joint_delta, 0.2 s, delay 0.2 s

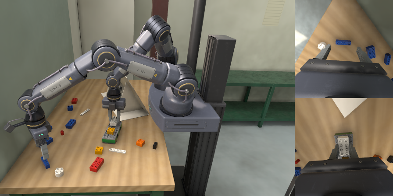R joints -72 76 -45 103 53 39 99, 364 65 863, 0 0 -100, -99 16 0, 30. L joints 7 65 -14 52 -8 59 29, 633 322 876, 0 0 -100, 60 -80 0, 85. Torso joints 592. Base. Camera 272 997 1439, -7 -90 -43, -100 6 4

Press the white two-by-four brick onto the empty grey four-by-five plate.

R502502503501502496498470 B500500500
